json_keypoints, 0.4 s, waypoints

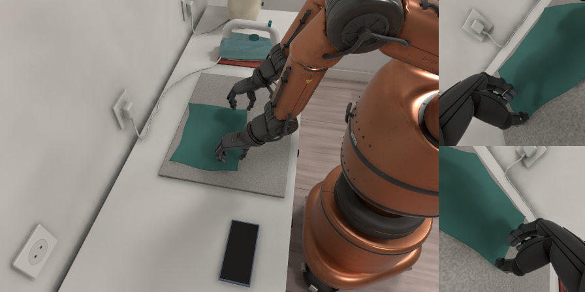R 529 -32 47, 4 0 -100, 100 4 4, 33, tips 12 17 104, 18 62 105, 3 62 105, -10 63 102. L 517 167 46, 3 0 -100, -100 -3 -3, 33, tips 13 -17 104, 18 -62 105, 3 -62 105, -10 -63 102. Camera 416 685 730, 17 -61 -77, -97 -22 -3
{"right": {"points": [524.8, -31.9, 167.3, 502.9, -32.8, 46.4, 555.5, -30.7, 48.4], "thumb": [12.1, 16.8, 104.1], "index": [17.6, 62.0, 105.0], "middle": [3.4, 62.0, 104.9], "ring": [-10.5, 63.0, 102.4]}, "left": {"points": [513.4, 167.4, 166.4, 490.8, 166.5, 45.6, 543.5, 168.1, 47.3], "thumb": [12.6, -16.8, 104.4], "index": [17.7, -62.3, 105.3], "middle": [3.5, -62.0, 105.1], "ring": [-10.4, -62.8, 102.3]}}

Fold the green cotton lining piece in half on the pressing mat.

{"right": {"points": [526.6, -35.8, 143.4, 504.5, -36.7, 22.6, 557.4, -34.5, 24.5], "thumb": [12.1, 16.5, 104.2], "index": [17.6, 62.2, 105.0], "middle": [3.4, 62.2, 104.9], "ring": [-10.5, 62.3, 102.4]}, "left": {"points": [512.6, 169.6, 149.0, 489.8, 168.6, 28.2, 542.9, 170.3, 29.9], "thumb": [12.7, -16.5, 104.5], "index": [17.6, -62.2, 105.3], "middle": [3.5, -62.1, 105.2], "ring": [-10.5, -63.2, 102.3]}}
